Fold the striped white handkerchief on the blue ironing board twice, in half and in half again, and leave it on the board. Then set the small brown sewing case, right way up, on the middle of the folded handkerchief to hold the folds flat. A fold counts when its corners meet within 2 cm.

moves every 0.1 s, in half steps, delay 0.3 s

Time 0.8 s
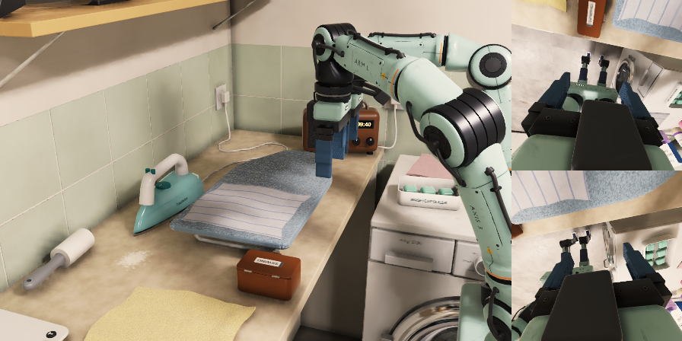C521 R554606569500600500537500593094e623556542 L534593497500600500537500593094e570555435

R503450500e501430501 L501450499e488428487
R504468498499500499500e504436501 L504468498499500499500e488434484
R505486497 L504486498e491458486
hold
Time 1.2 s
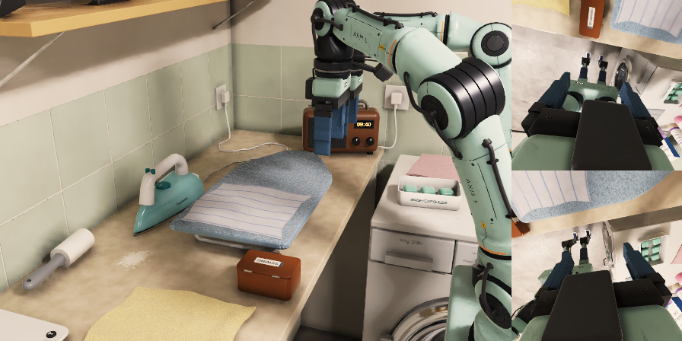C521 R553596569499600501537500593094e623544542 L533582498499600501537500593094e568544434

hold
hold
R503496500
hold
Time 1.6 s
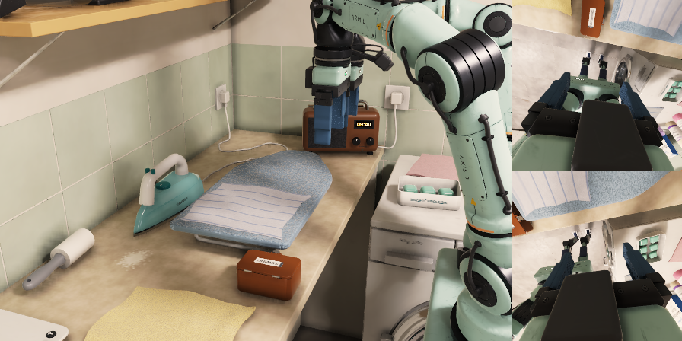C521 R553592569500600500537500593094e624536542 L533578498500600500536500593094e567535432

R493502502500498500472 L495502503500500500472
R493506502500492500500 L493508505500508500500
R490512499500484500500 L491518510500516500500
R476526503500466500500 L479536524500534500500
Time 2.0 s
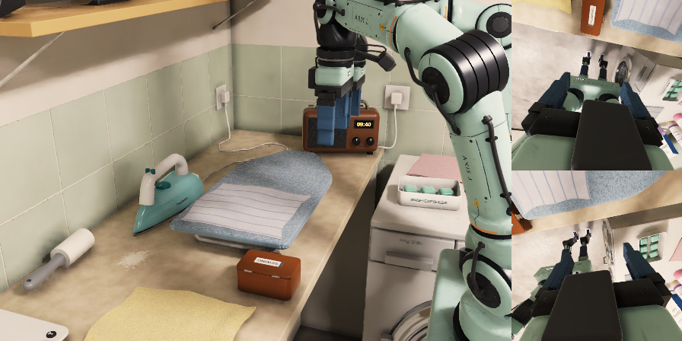C521 R554592569500600500537500593094e624537542 L534578497500600500537500593094e567535432

R461542505500448500500 L463554539500552500500
R448554507501434501500 L452568551499566501500
R442560508501426501500 L448576556499572501500
R442560508501422501500 L450580557500576503500
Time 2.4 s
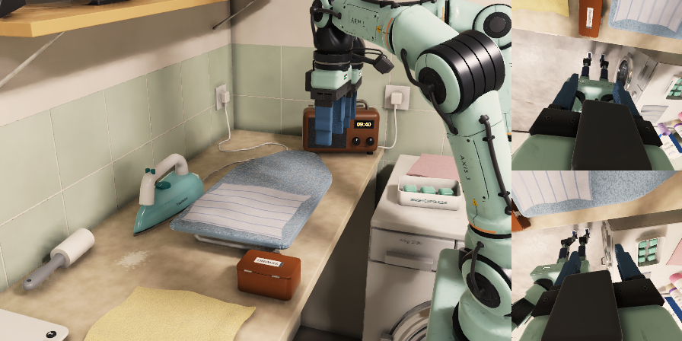C521 R552594569500600500529500596066e622537543 L533581499500600500543500590066e566536433

R441562506501420501500 L448582558501578501500
R442564505501420501500 L448584558501578501500
R442568505501422501500 L447588557501578501500
R444572506501422501500 L451594555500578503500
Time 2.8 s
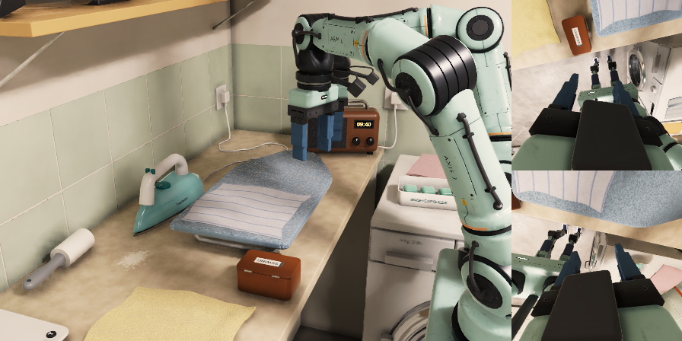C521 R544603570500600500491500600066e615539546 L525592507499600499574501568066e560539441

R447576506501422501500 L452602554500578503500
R449586506501420501500 L455614551500576503500
R452594506501422501500 L456626547501576501500
R458600505501426501500 L463630539500570500500
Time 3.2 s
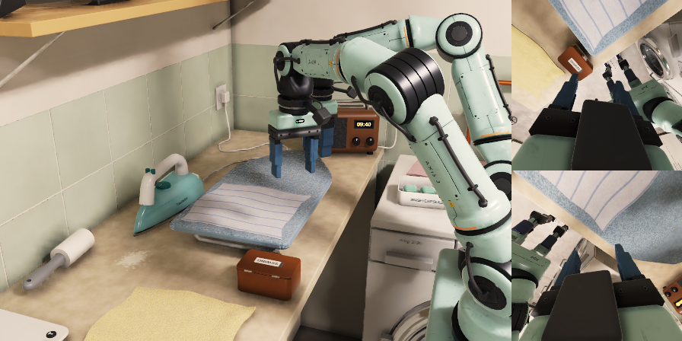C521 R534614570499600501450499586066e606542549 L517606516499600500595501530066e552545450

R465598504501434501500 L471624533500562500500
R475582502501448501500 L480600522500546503500
R483558501501464501500 L487570515500532503500
R490532499501480501500 L493540507501518501500
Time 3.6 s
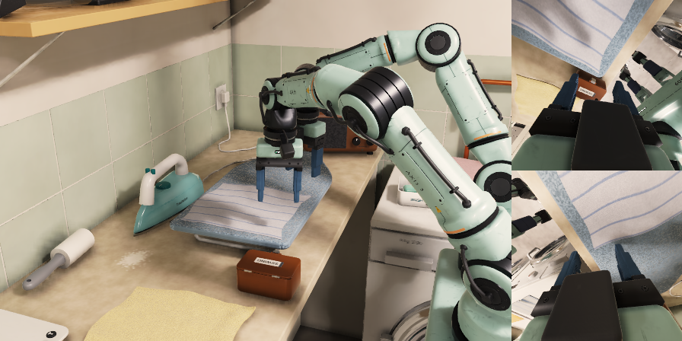C521 R526630571498600501415498553066e595549554 L509628524498600500599502484066e542556459

hold
R500506500500496500500
R500502500
hold
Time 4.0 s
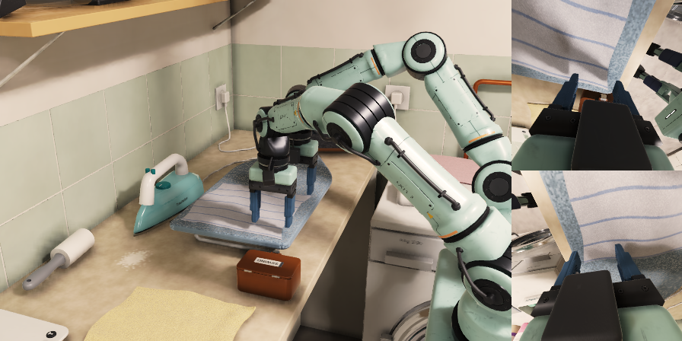C521 R523639572498600501407498536066e592552556 L507639527498600501594502467066e539560461

hold
R500500500500502500500 L501502501
R504504498500506500500 L503506503500498500500
R505508497500510500500 L504510504500496500500
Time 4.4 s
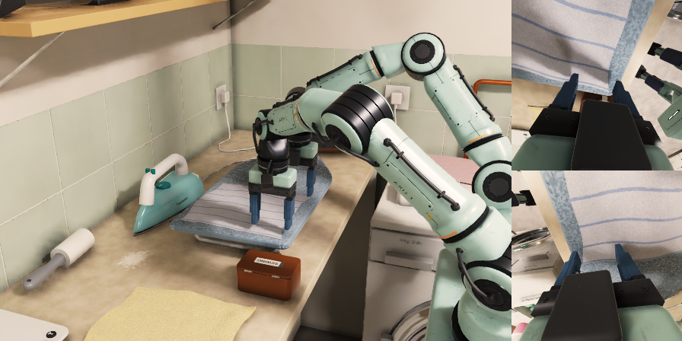C521 R523640572498600501406498534066e592553556 L507640527498600501594502466066e539560461

R508510497500512500500 L504512504499494501500
R508512497499512501500 L504512504499492501500
R507514498 L504512504
R504514498 L503514503
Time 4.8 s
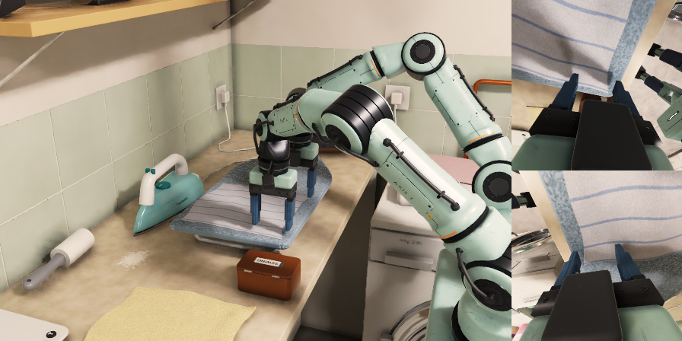C521 R523641571498600501407498537066e592552556 L507641527498600501594502467066e539560462

R501514499 L501514501
R500516500 L500516500
R500516500 L499516499
R500516500 L499516499
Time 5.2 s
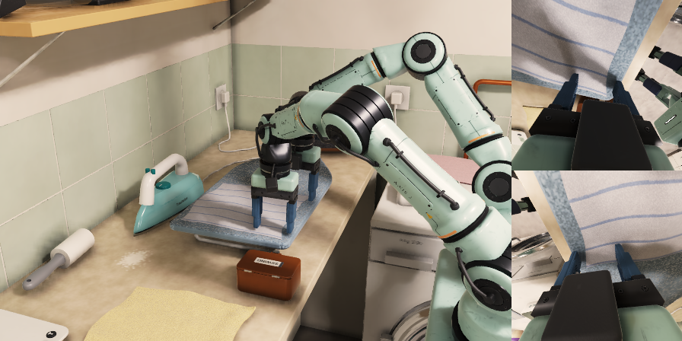C521 R524643571497600500409497541066e592552556 L508643528497600500595503470066e539561463

R500500500 L500500500
hold
hold
hold
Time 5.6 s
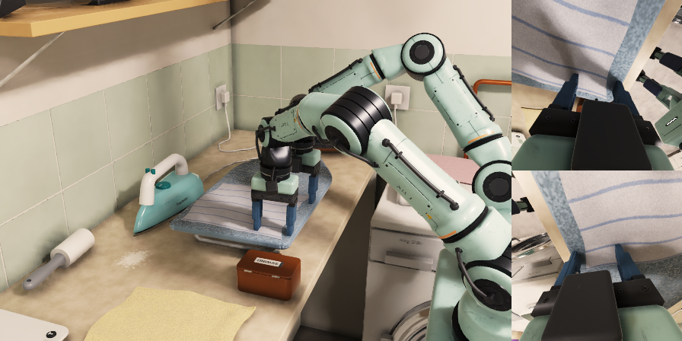C521 R525644571497600501409497541066e592553557 L508644528497600501595503470066e539561463

hold
hold
R500504500 L499504501
R500506500 L500506500
R501506499
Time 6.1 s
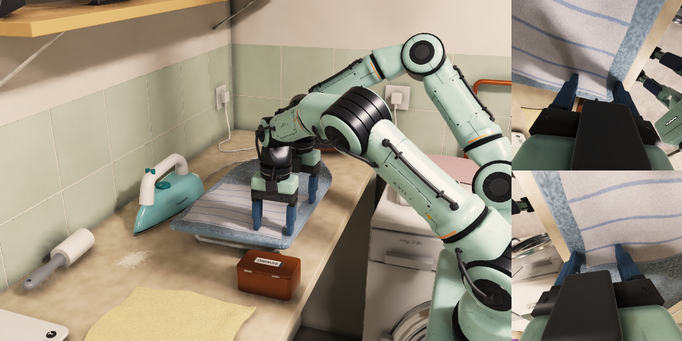C521 R524644571497600500409498541066e592553557 L508644528497600500595503470066e539561463

R501506499500500500487 L501506499500500500487
R504506498 L504506498
R503506500501500501486 L501506499500500500486
R504506498
R504506498500500500490 L504506498500500500490
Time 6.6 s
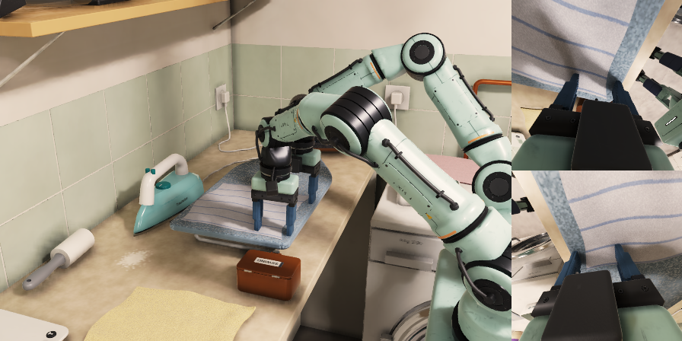C521 R525644571498600501409498541053e592553557 L508644528498600501595503470053e539561463

R507506498499500499490 L505506497500500500490
R507506498499500499490 L507506498499500499490
R508506497499500499490 L507506498499500499490
R508506497499500499490 L508506497499500499490
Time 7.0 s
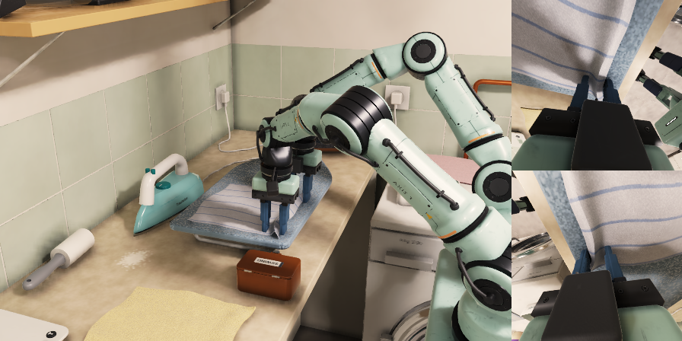C521 R525644571497600501409497541030e593552556 L508644528497600501595503470030e539561463

R507506498499500499490 L507506498499500499490
R507502498500500497494 L507502498500498497492
R511492496500500497494 L510492495500498497494
R515480495 L517480493
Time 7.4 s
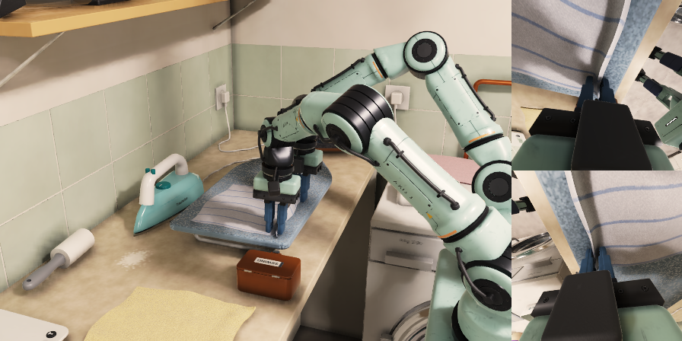C521 R526644570496600501409496541012e593552556 L509644528496600501595504470016e539560463

R532466488 L532466485
R550456480 L550456480
R564458473 L564458473
R568466472 L568464472
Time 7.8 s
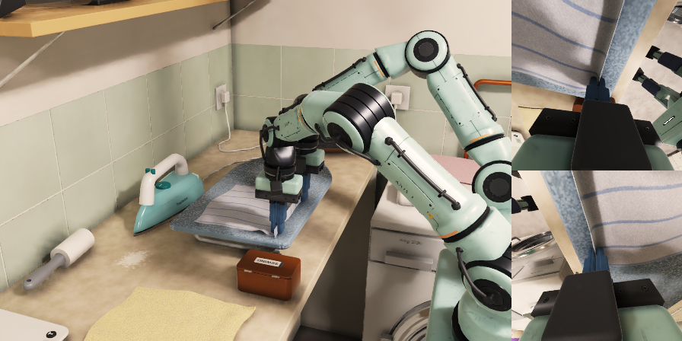C521 R527643570497600501409497541004e594551556 L510643527497600501596503471003e540559462

R558476477 L558476477
R543484482 L543484482
R525492490 L525492490
hold
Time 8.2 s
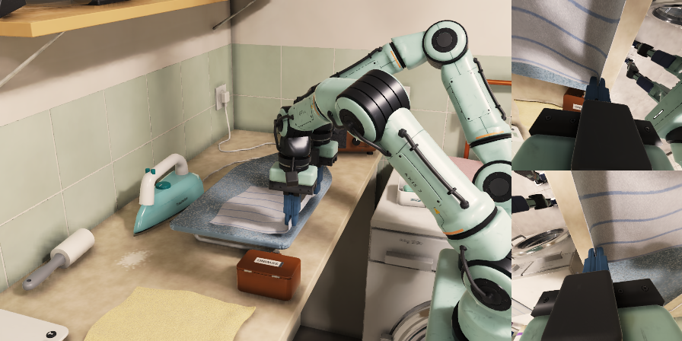C521 R536637566497600501409497541003e603545552 L519637524497600501596503471003e544553457

hold
hold
hold
hold
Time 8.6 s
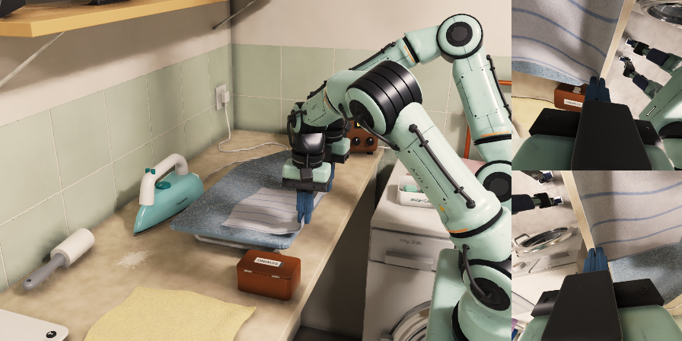C521 R541635564497600501409497541003e608542550 L525635522497600501596503471003e547549454

R492496503 L492496503500502500500
R482490511 L479490511
R462480522499500499500 L459482522499504499500
R444472533 L442474532499506499500
R429472541 L427472540499508499500
R421476545500498497500 L419476543499510499500
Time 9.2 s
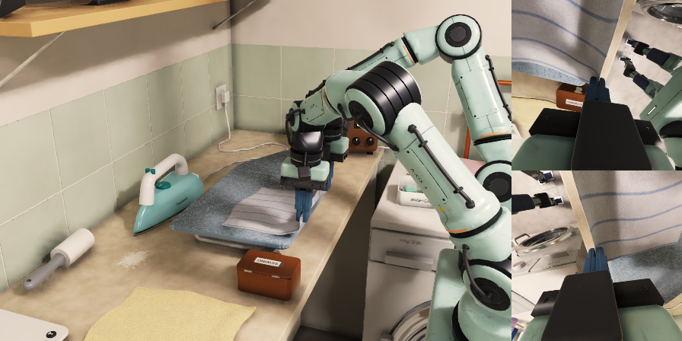C521 R540634565498600501409497541003e608543551 L523634522498600501595503470003e547550455

R416488543500498497500 L413488544499510499500
R415504542500498497500 L411504544500510497500
R417524539 L415524539500510497500
R423542536499500499500 L421542535
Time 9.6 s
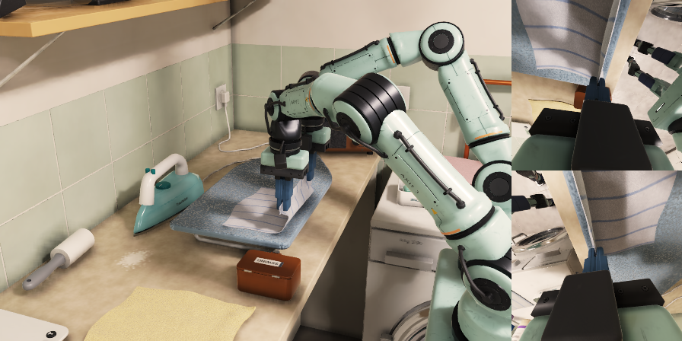C521 R527629572499600500408499540003e597548554 L510629529499600500594501465003e542558463

R438556528 L438556528
R456562520500500500500 L453562520
R474554512 L471554512
R486540507 L483540507
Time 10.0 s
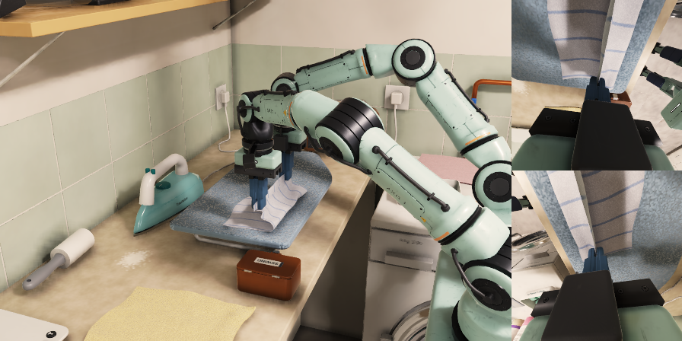C521 R514634578500600499408501540003e584559557 L497634535501600500592499461003e537571472

R488522505 L486524507
R485512508500500500515 L485512508500502500515
R479504511 L481504510
R478502510500500500517 L479500511500500500518
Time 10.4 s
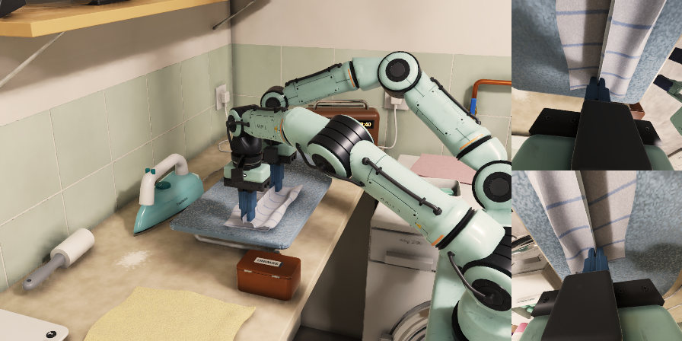C521 R511641579500600499408501540003e580563558 L493641537500600500592500461003e535576475

R481500507 L482500508
R483496507 L485498508
R481492507 L482492508502500507500
R475486510 L477486511505500512500
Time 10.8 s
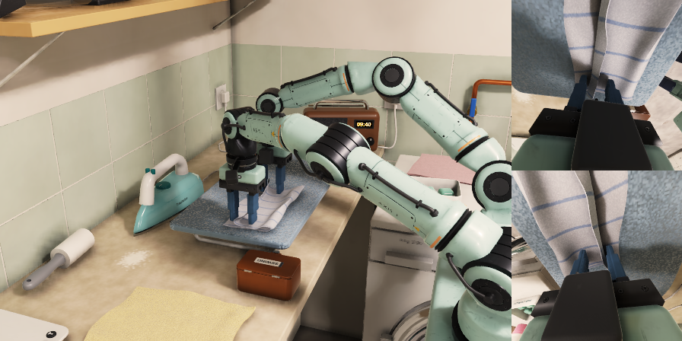C521 R508642580500600499408501540036e577566559 L490642538500600500592500460036e535581478

R465484515 L465480515508500518500
R457484518 L457478518510500522500
R449484524501500501500 L449478522512500526500
R446482525502500504500 L446476525512500529500
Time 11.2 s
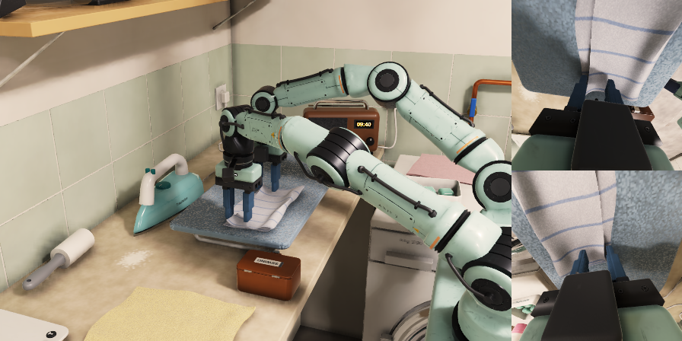C521 R504641582500600500408500540036e573570558 L486641540495600502592505461036e535583480

R455472521503500508500 L455466521512500526500
R468460515505502510500 L470456513510498519500
R489462506503514508500 L495456488509488511500
R506470500502528504533 L518464462507474504540
